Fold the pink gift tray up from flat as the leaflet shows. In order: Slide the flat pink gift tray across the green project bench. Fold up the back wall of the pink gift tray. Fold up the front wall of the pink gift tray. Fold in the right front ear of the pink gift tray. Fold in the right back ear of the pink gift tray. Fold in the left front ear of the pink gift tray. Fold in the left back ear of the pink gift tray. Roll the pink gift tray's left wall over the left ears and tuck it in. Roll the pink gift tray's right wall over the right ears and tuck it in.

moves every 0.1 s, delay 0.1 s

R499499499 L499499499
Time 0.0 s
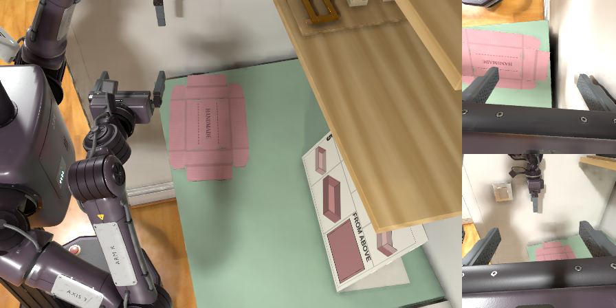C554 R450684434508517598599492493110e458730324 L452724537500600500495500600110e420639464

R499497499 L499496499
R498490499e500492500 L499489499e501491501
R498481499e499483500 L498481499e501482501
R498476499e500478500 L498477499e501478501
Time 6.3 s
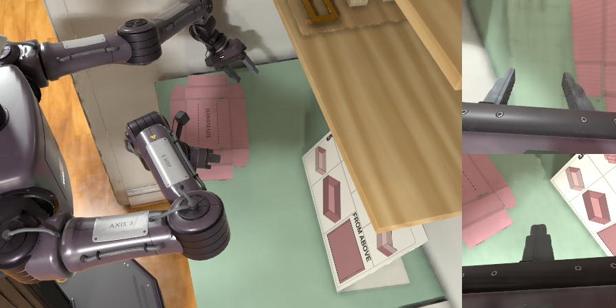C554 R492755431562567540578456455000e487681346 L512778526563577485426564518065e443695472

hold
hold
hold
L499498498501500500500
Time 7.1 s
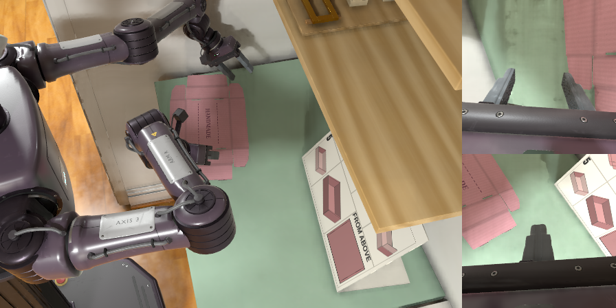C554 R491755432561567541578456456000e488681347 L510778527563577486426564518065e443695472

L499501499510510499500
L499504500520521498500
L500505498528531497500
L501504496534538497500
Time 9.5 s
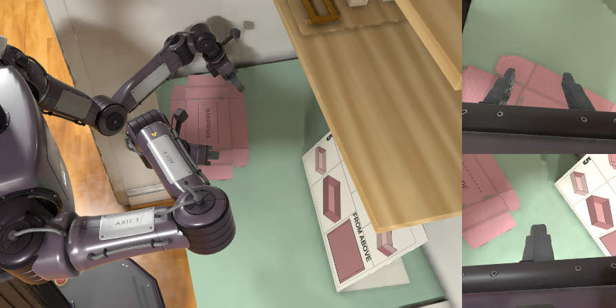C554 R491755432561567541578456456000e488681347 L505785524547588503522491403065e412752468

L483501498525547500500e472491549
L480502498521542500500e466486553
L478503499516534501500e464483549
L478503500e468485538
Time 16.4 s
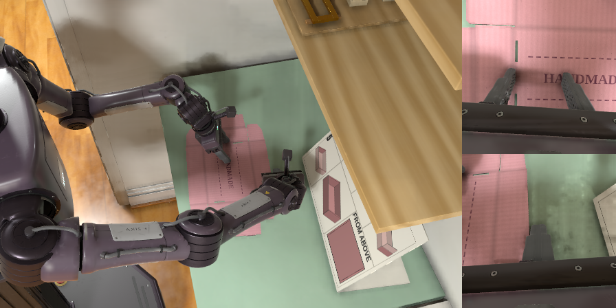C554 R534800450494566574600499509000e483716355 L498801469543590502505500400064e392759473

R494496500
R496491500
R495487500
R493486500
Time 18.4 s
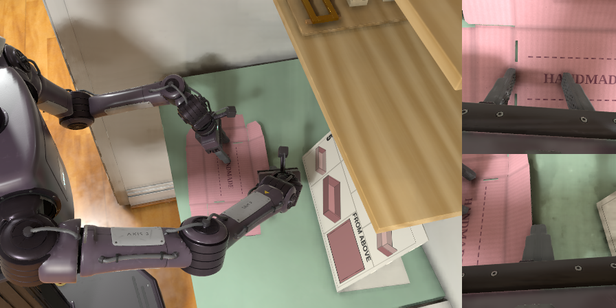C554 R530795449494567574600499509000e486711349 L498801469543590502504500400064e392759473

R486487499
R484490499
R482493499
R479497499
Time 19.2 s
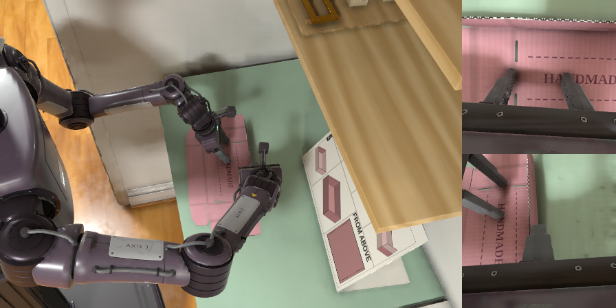C554 R516791448493567574600499510000e487708338 L498801469543590502504500400064e392759474

R486512499
R490512499
R493512499
R494511499
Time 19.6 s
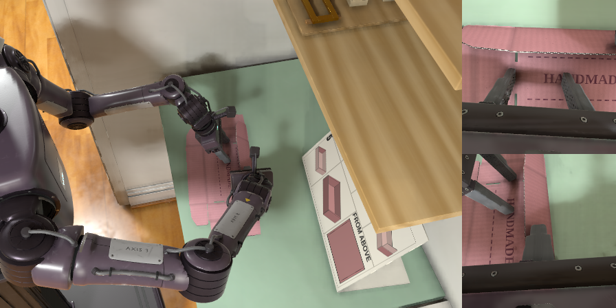C554 R512794448493566575600499510000e487710337 L498801469543590502504500400064e392759474

R495512499
R495511499
R496511499
hold
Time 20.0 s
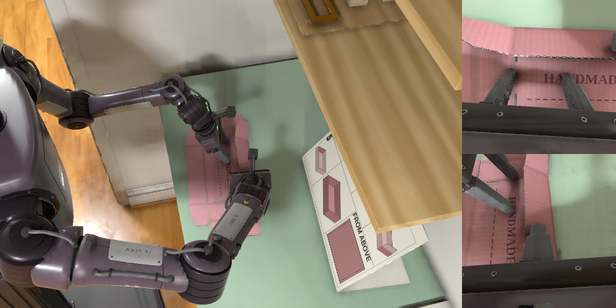C554 R511796448493566575600499510000e487711337 L498801469543590502504500400064e392759474

R497508500
R498501499
R496492498
R483487493
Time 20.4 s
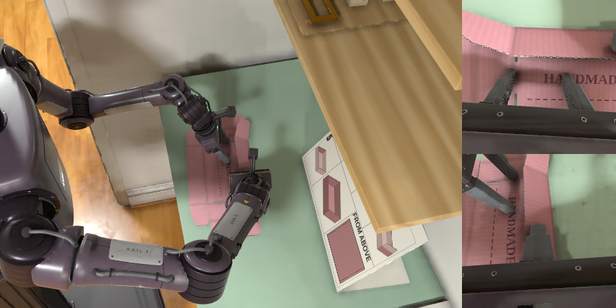C554 R511794448493566574600499509000e487709336 L498801469543590502504500400064e392759473

R468486489e501488480
R457492490
R452497494
R448500497
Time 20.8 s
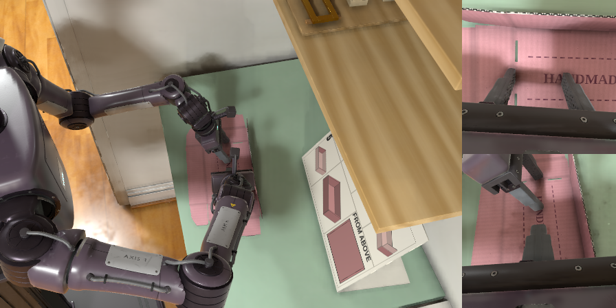C554 R494790443493567574600499510000e487706327 L498801469543590502504500400064e392759474

R448502498
R449504498
R451505499
R461505501e499507504
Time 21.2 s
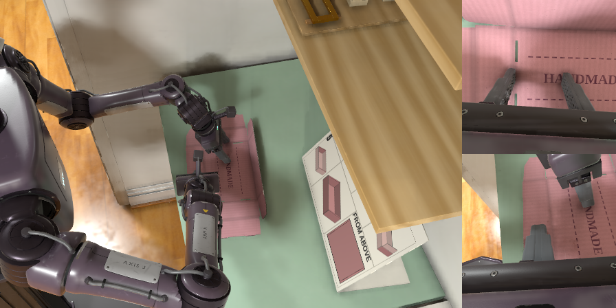C554 R472792442493567574600500510000e485710325 L498801469543590502504500400064e392759474

R472504502
R485503502
hold
hold
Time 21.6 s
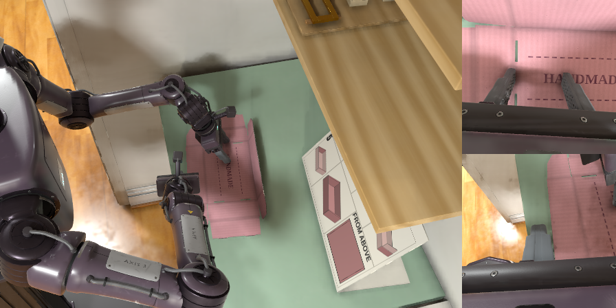C554 R464793443493567574600500510000e485712326 L498801469543590502504500400064e392759474

hold
hold
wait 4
R502512500
R504523500
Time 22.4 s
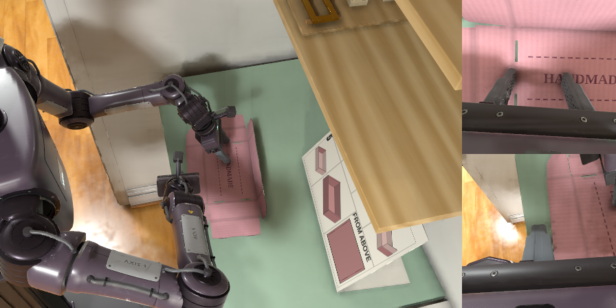C554 R465795443493567574600500510000e485712327 L498801469543590502504500400064e392759474

R503521500
R504513500
R506506501
R508503502
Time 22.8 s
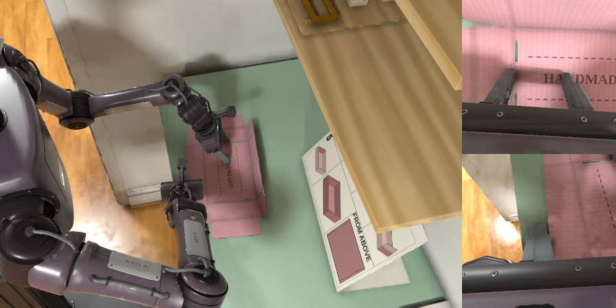C554 R466800443492566574599500511000e484715328 L498801469543590502504500400064e392759474

R508501502
R508497502
R505492502
R506487503
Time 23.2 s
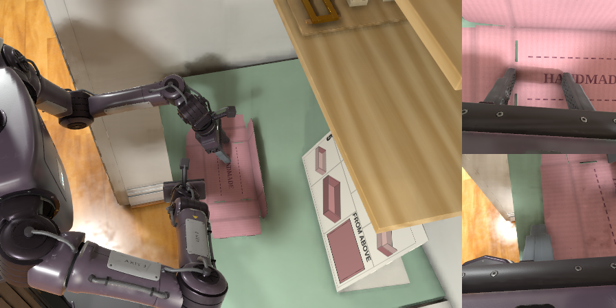C554 R467799443492567574599501510000e485714327 L498801469543590502504500400065e392759474

R507485503
R509485503
R508490503
hold
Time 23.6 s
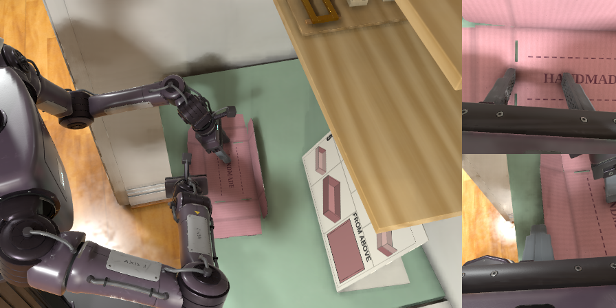C554 R469795443492567573599501511000e485711326 L498801469543590502505500400065e392759474

hold
R496505502
R489511501
R491514501
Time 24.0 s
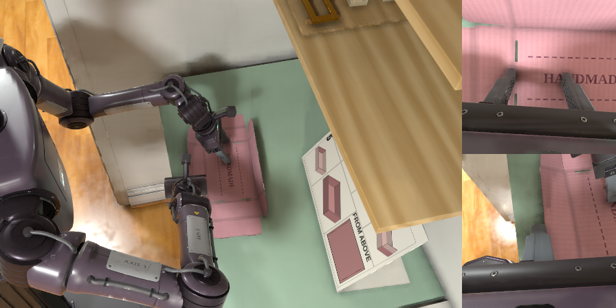C554 R467797443493567574600500510000e485714327 L498801469543590502505500400065e392759474

R497512500
R503507500
R507502501
R506494500
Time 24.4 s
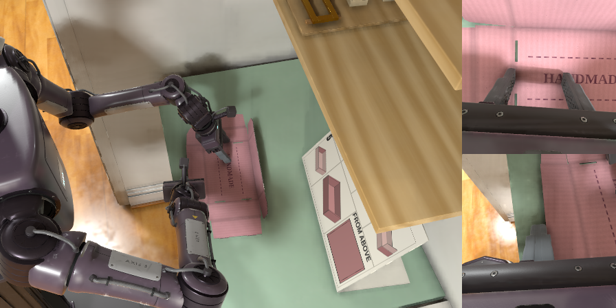C554 R468800443492567574599500510000e484715328 L498801469543590502505500400065e392759474

R506488500
R508487500e503489499
R509487500
R512486501
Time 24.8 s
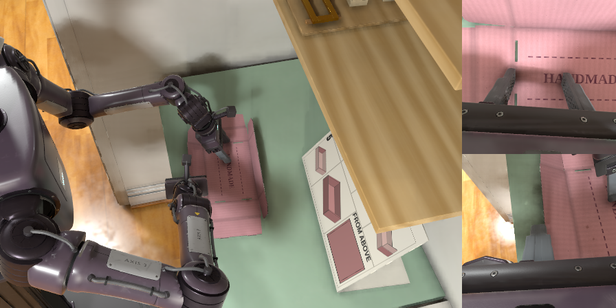C554 R470795443492567574599500511000e485712327 L498801469543590502505500400065e392759474

R513487501
R517489502
R519493503
R522497503
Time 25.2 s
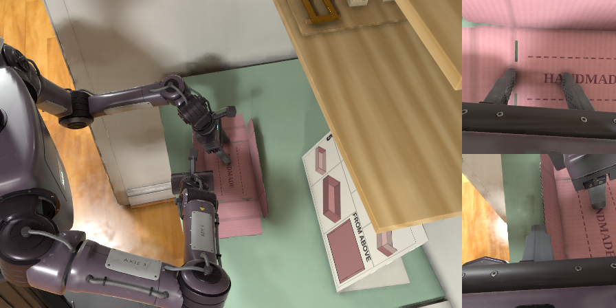C554 R475790444492567574599500511000e486708326 L498801469543590502505500400065e392759474

R523501502
R522504502
R520506502
R517509501
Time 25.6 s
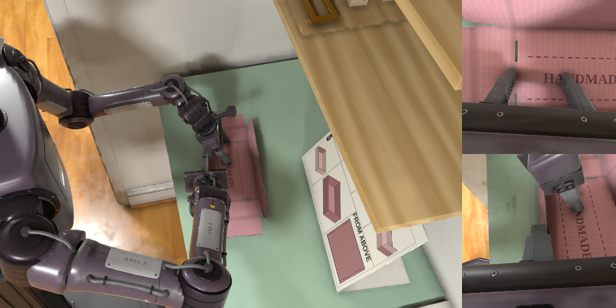C554 R484792445492567574599500510000e486708328 L498801469543590502505500400065e392759474

R514511500
R509511499
R506510499
R505511499
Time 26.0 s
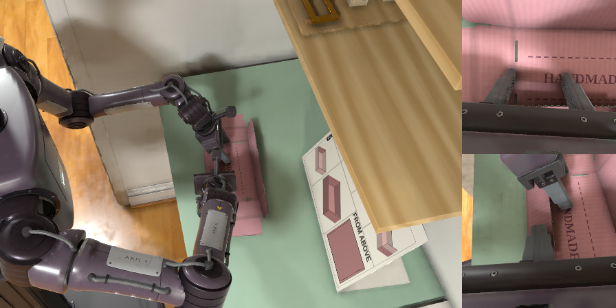C554 R488795446492566575599500511000e486710329 L498801469543590502505500400065e392759474

R504511499
R503510499
hold
hold
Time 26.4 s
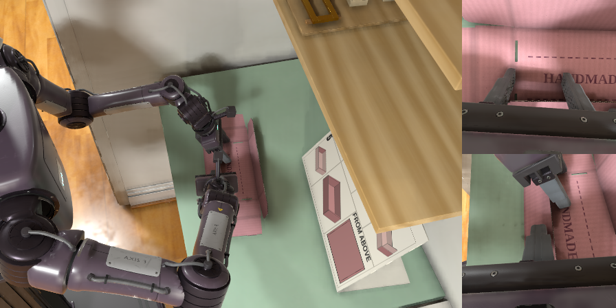C554 R489796446492566575599500511000e486711330 L498801469544590502505500400065e392758474

R501507499
R496500498
R489492498
R480489497
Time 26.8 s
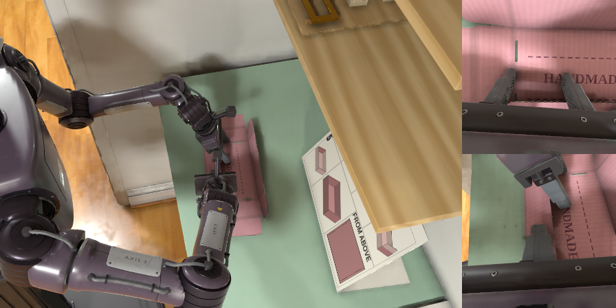C554 R487794445493566574600500510000e486710328 L498801469543590502505500400065e392759474

R475488496
R472492487498500500500
R472498477496500500500e498494483
R477505468495500500500e497493480
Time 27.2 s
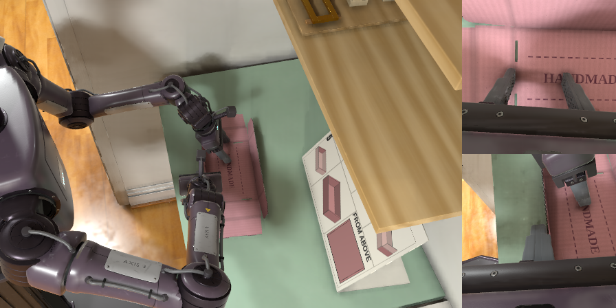C554 R476791439493569572600500510000e485708323 L498801469543590502505500400065e392759474

R484511464495500500500e495495478
R491515469496500500500
R497518475496500500500
R508512479497500500500
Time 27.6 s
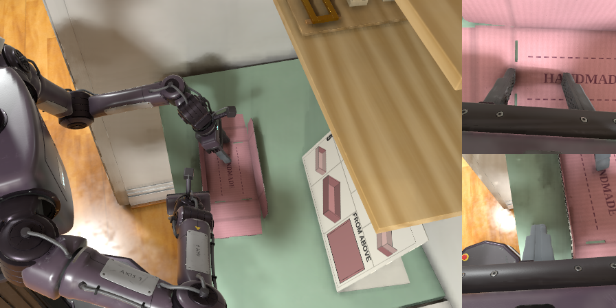C554 R471797425494574568600500509000e483707314 L498801469543590502505500400065e392759474

R517504481498500500500
R521500481498500500500
R524499483498499500500
R531496490498499499500
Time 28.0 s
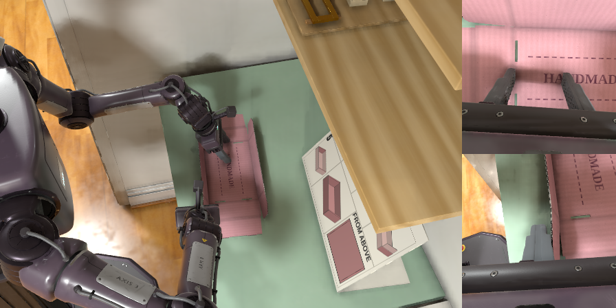C554 R480798417494575565600500510000e482704309 L498801469543590502505500400065e392759474

R537494501497500499500
R536494520497500500500
R528495537497500500500e515497542
R505498540497500500500
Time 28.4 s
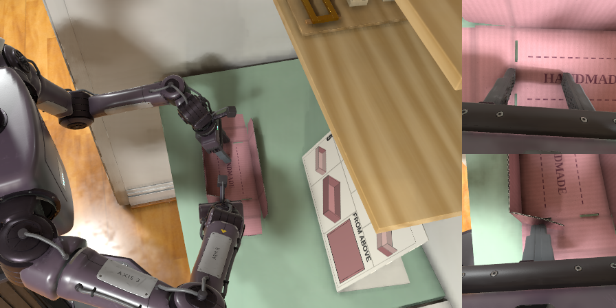C554 R495796424493578562599500510000e485702319 L498801469543590502505500400065e392759474

R484500535497501499500
R475502527497501499500
R475503521
R485503512499500500500
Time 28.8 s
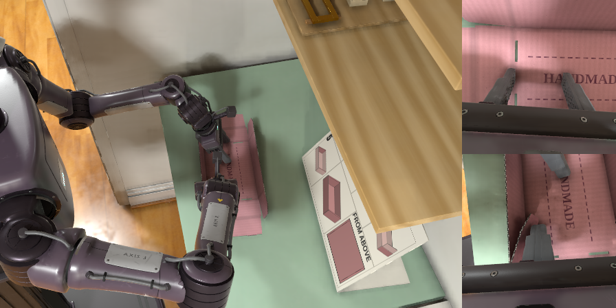C554 R487797437494580559600500510000e488704330 L498801469543590502505500400065e392759474

R495501503
hold
R499500500
R502500501
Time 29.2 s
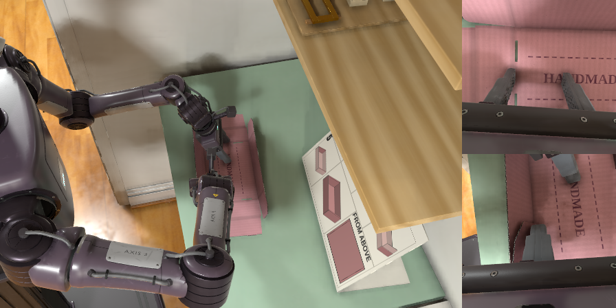C554 R486797438494581559600500510000e488704331 L498801469543590502505500400065e392759474

R517497503
R534492504
R540479498501502500500
R540468490502505500500
